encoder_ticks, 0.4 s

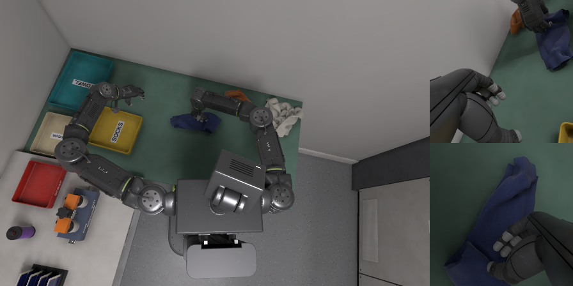R joints 84 1 -105 66 90 -76 -6, 499 23 51, -20 -60 -77, 25 73 -64, 16, tips 13 25 104, 18 54 105, 3 54 105, -11 54 102, -23 56 92. L joints 93 66 -108 80 132 -50 -63, 553 348 132, 5 -8 -100, -54 84 -9, 45, tips 13 -10 104, 18 -68 105, 3 -68 105, -10 -68 102, -23 -70 92. Torso joints 714. Base. Camera 6 103 1213, 30 -11 -95, -2 -99 11
3002,2063,850,2796,3074,1187,1977,16,13,25,104,18,54,105,3,54,105,-11,54,102,-23,56,92,3108,2804,821,2957,3552,1484,1326,45,13,-10,104,18,-68,105,3,-68,105,-10,-68,102,-23,-70,92,714,0,0,2048

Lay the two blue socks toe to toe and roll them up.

3000,2256,921,3037,3019,1353,2014,16,13,25,104,18,54,105,3,54,105,-11,54,102,-23,56,92,3107,2804,821,2956,3552,1484,1325,45,13,-10,104,17,-69,105,3,-68,105,-10,-68,102,-23,-70,92,714,0,0,2048
